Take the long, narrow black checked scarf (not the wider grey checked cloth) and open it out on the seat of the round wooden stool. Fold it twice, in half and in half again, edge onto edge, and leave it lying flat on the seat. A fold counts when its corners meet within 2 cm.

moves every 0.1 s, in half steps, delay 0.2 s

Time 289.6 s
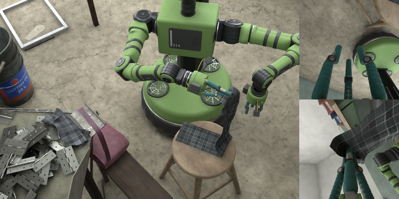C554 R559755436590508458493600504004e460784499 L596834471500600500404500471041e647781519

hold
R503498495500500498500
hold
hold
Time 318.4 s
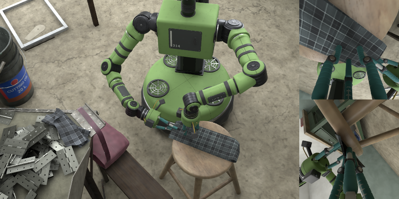C554 R507854462589518458484598508004e426839550 L526846457500600500417500445041e593772477

R494464501 L609456552500514500500
R498444499 L618466546501514498500e619490558
R500424498 L625474540501516498500e615498567
R501404496 L629482533501516498500e615506577
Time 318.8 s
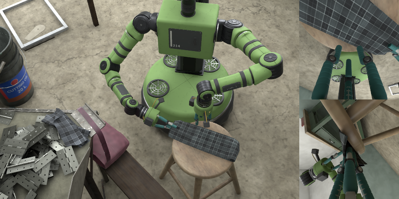C554 R506850463589518457484598508004e423837549 L543838466499600499413499451041e612769485

R503394493 L630488529502516500500
R506388490500502500500 L624490522502514500500
R510382489500504500500 L619494517501514498500
R513376487500506498500e476430458 L611496509501512498500
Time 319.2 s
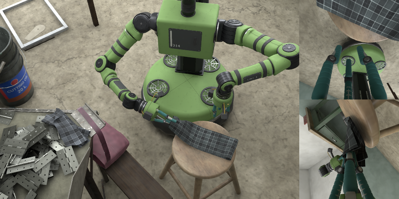C554 R506834462589518457484598508004e418829545 L564835471499600499409499459041e632771499

R517372484500508498500 L603498502501512498500
R518372481500510498500 L596500496500510498500
R518372481500510500500 L586500492500510500500
R516380482500510500500 L570500494500508500500
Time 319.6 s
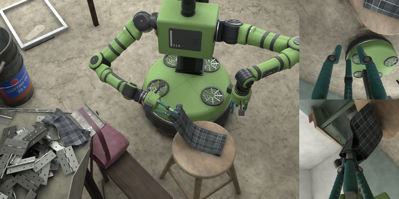C554 R509813459587518454484598508004e415816537 L583834473500600500406500466041e643778512

R513388485500508500500 L552500496
R509402487500506498500 L530500497500504498500
R505410488500506498500
R504416491 L504500499
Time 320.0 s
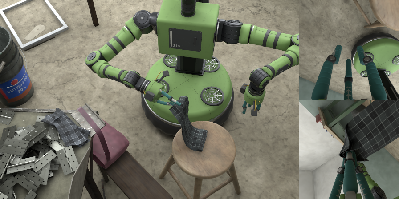C554 R511793456584518450484598509004e415805530 L595834472499600500405499470041e647781519

R504422491500504500500
R503436493500504500500
R503452493
R501470496
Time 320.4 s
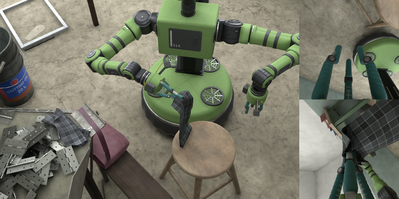C554 R512779455583518447485598509004e417799526 L596834471500600500404500471041e647781519

hold
R500496500
hold
hold
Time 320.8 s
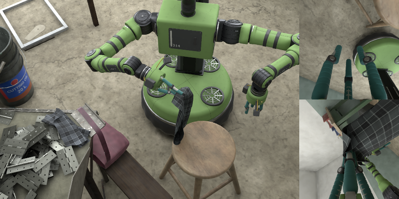C554 R512774454583518447485598509004e417797524 L596834471500600500404500471041e647781519

hold
hold
hold
hold
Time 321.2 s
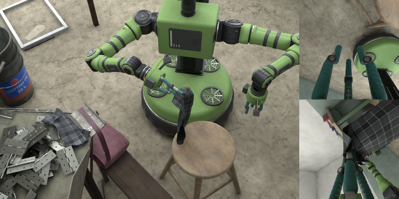C554 R512774454583517447485598509004e417797524 L596834471500600500404500471041e647781519

hold
hold
hold
hold
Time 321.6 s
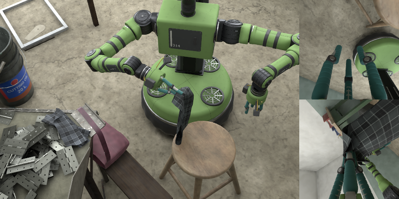C554 R512774454583518447485598509004e417797524 L596834471500600500404500471041e647781519

hold
hold
hold
hold
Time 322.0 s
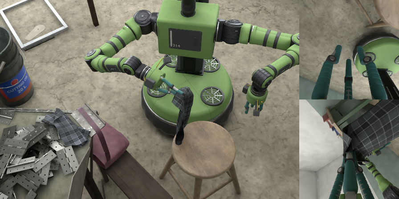C554 R512774454583518447485598509004e417797524 L596834471500600500404500471041e647781519

hold
hold
hold
hold
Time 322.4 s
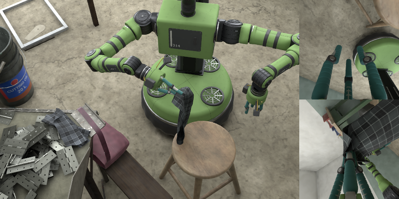C554 R512774454583518447485598509004e417797524 L596834471500600500404500471041e647781519

hold
hold
hold
hold
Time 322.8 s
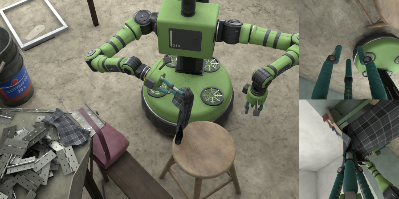C554 R512774454583518447485598509004e417797524 L596834471500600500404500471041e647781519

hold
R502512500
R505526497
R516546490e504514499
R528558481e514524490
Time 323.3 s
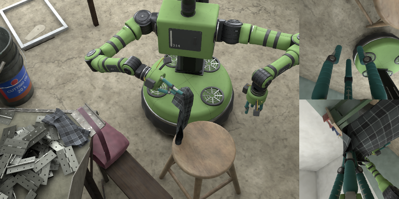C554 R513776454583518447485598509004e417798525 L596834471500600500404500471041e647781519

R548568468500502500500e529530477
R564572458
R578574448
R587572444
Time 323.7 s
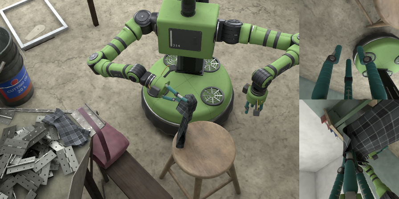C554 R519786449582517446485598509004e422802521 L595834471500600500404500471041e647781519

R591572441
R592570439
R590570439
R589568442e589520460
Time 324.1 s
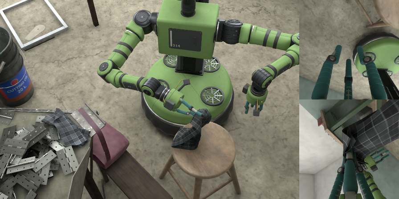C554 R535798440583517446485598510004e435809513 L595834471500600500404500471041e647781519

R587566442
R584562445
R580560446 L500500500
R576558447
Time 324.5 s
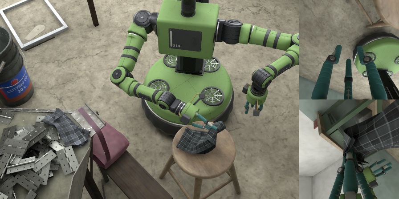C554 R550810430583517446485598509004e451812506 L596834471500600500404500471041e647782519

R572556450
R567550453
R553542463
R538532470
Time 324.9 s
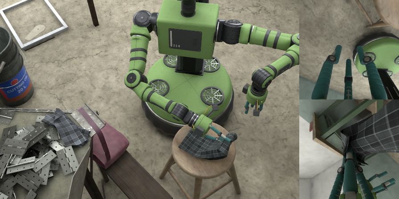C554 R563819422583517446485598509004e468814504 L596834471500600500404500471041e647781519

R521518483
R510508491
hold
hold
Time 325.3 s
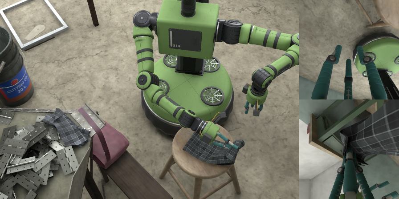C554 R568823418582517446485598509004e477815504 L596834471500600500404500471041e647782519

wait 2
R485496508
R469494518502500501500
R442494532503500503500e408492501
R425496547503498505500e384488507
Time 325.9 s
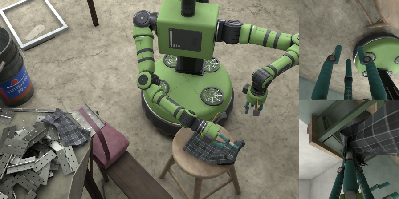C554 R567823418582517446485598510004e474815504 L596834471500600500404500471041e647782519

R409506559506498507500
R402516564506498509500
R404532564509500510500
R410544561509500510500
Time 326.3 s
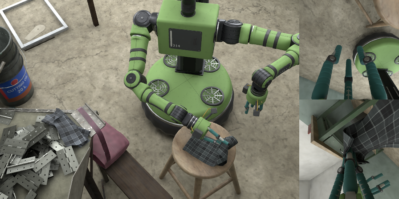C554 R554823426582521446482598512004e454814506 L596834471500600500404500471041e647782519

R422554552509500510500
R432558543506500509500
R445558536506500509500e451510534
R454554530506502507500e462508530
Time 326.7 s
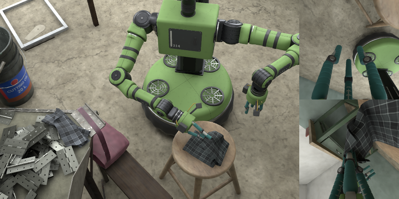C554 R539830436580528447477596516004e440817513 L596834471500600500404500471041e647782519

R466544522504500507500
R475532516503500505500
R486520510
hold
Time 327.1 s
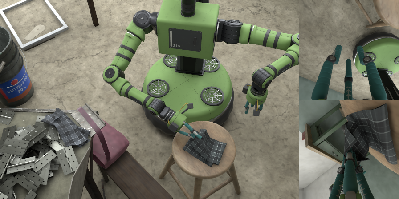C554 R531838440578533447473594519004e434818518 L595834471500600500404500471041e647781519

hold
hold
R498482500
R497462503498500499500
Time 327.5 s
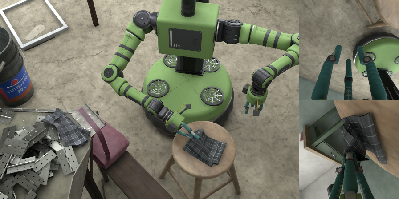C554 R530840441578534448472594519004e434818518 L596834471500600500404500471041e647781519

R495430503497500495500
R493410506496500493500
R491388506494500491500
R490376509494498491500e476456495
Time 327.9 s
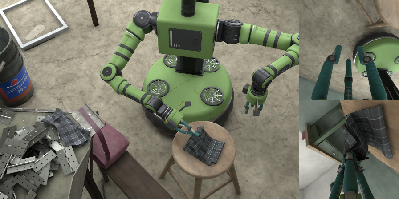C554 R529831442579531447474595518004e432816518 L596834471500600500404500471041e647781519

R486370511494500491500e474448496
R485368514494502491500
R479370517494504491500
R474372519494508491500
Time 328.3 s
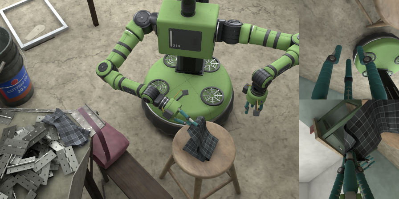C554 R527810444580526446479597515004e428808518 L596834471500600500404500471041e647781519

R470376521494510493500
R467382524494512493500
R460396530495514495500
R449414537497516495500e463464527
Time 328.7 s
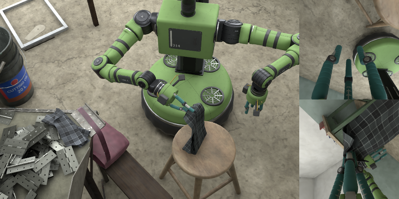C554 R522788447578520441484598512004e424801519 L596834471500600500404500471041e647781519

R436442544497516497500
R429468548500516498500
R431498547500514500500
R440522541500512500500
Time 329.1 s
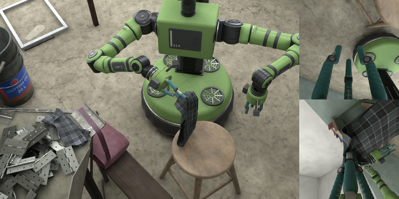C554 R512776454573517433487598512004e417797525 L596834471500600500404500471041e647781519

R456548531500510500500
R472566519
R482576512
R490576509
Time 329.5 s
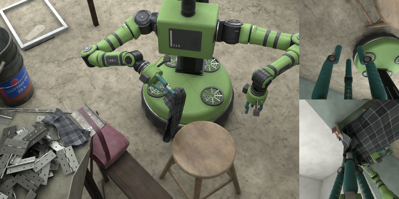C554 R504783460568517429488598513004e410800535 L596834471500600500404500471041e647781519

R493564506
R495548503
R497528503
R499514502
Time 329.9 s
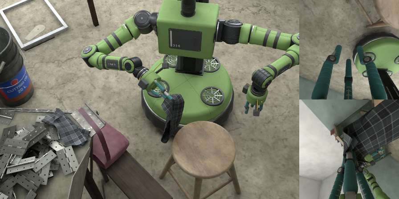C554 R502794461568517429488598513004e409807540 L596834471500600500404500471041e647781519

hold
hold
hold
hold
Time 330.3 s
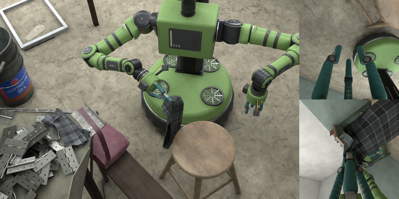C554 R502796461568518429488598513004e409807541 L596834471500600500404500471041e647781519

hold
hold
hold
hold
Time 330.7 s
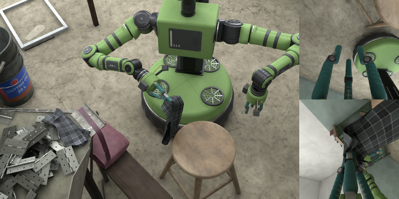C554 R502796461568518429488598513004e409807541 L596834471500600500404500471041e647781519

hold
hold
hold
hold
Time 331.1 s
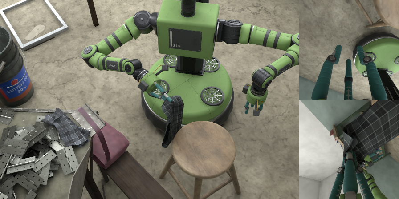C554 R502796461568518429488598513004e409807541 L596834471500600500404500471041e647781519

hold
hold
hold
hold
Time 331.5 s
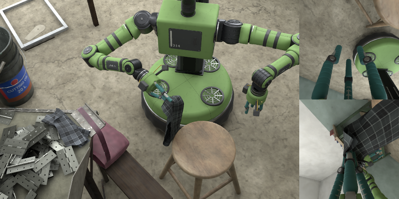C554 R502796461568518429488598513004e409807541 L596834471500600500404500471041e647781519

hold
hold
hold
hold
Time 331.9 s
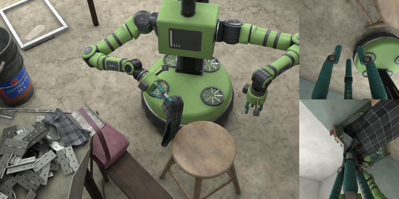C554 R502796461568518429488598513004e409807541 L596834471500600500404500471041e647781519

hold
hold
hold
hold
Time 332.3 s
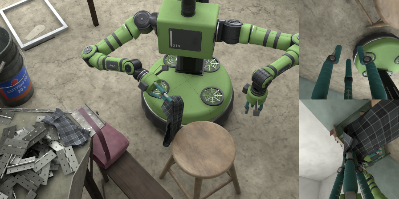C554 R502796461568518429488598513004e409807541 L596834471500600500404500471041e647781519

hold
hold
hold
hold
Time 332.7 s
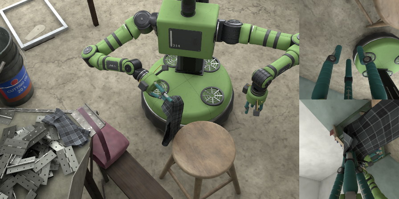C554 R502796461568518429488598513004e409807541 L596834471500600500404500471041e647781519

hold
hold
hold
hold
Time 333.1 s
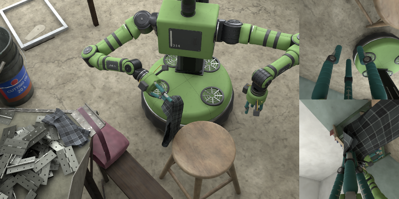C554 R502796461568518429488598513004e409807541 L596834471500600500404500471041e647781519

hold
hold
hold
hold
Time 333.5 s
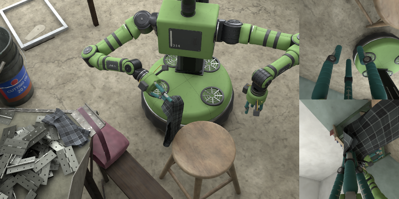C554 R502796461568518429488598513004e409807541 L596834471500600500404500471041e647781519

hold
hold
hold
hold
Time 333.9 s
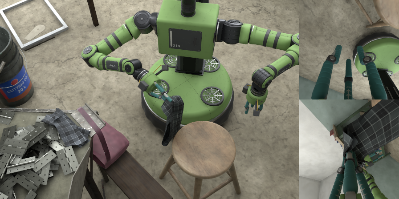C554 R502796461568518429488598513004e409807541 L596834471500600500404500471041e647781519

R509502494e507498488
R521504485e515504476
R537508475
R547512466
R562518458500498500500
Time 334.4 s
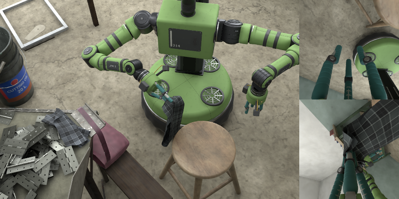C554 R504796460568518429488598513004e411808538 L596834471500600500404500471041e647781519

R575524451500496500500
R584530445500494500500
R589536442500494500500e578526432
R592542439500494500500e578522438
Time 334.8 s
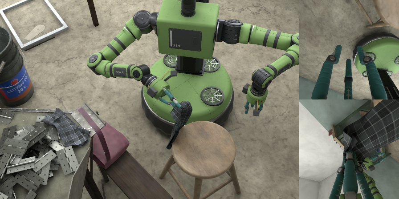C554 R515799453569518430488598513004e421813527 L595834471500600500404500471041e647781519

R594546438500492500500
R594548438498490500500
R592550439500490498500
R590548439500490498500
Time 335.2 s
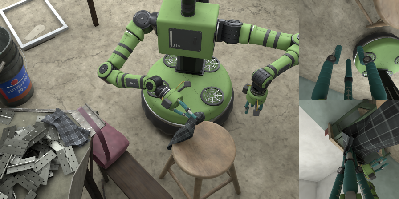C554 R530806442572518433487598512004e435816516 L596834471500600500404500471041e647781519

R589546442500490500500
R587542442500490500500e579466450
R586538445500490500500
R576532449500490500500
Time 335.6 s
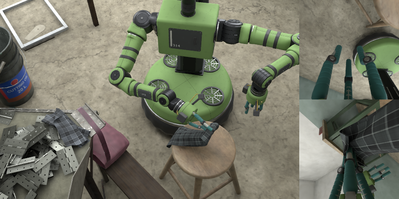C554 R546815432577518438487598511004e449814508 L596834471500600500404500471041e647781519

R567526455500490500500
R556520460500492500500
R548516460498494500500e593390468
R538512460498496500500
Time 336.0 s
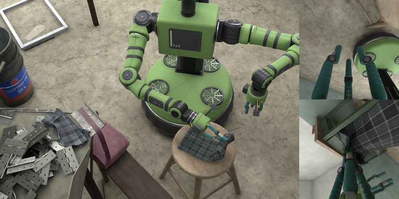C554 R560821425581518444486598511004e462800500 L596834471500600500404500471041e647782519

R530508470
R522506480500496500500
R512502491500498500500
hold
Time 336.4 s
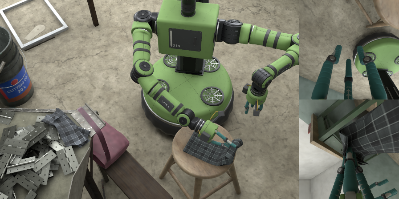C554 R567823419582517446486599509004e476789498 L595834471500600500404500471041e647781519

hold
hold
R500502500
hold
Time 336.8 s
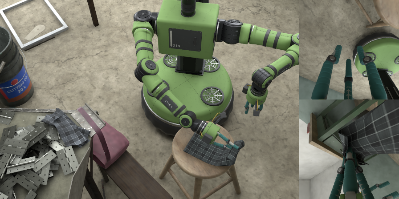C554 R568823418583517446486599509004e477789498 L596834471500600500404500471041e647781519

R498502500
R491500506
R480498513500500502500
R466496520502500501500
R453498528503500503500
R442500534503498503500
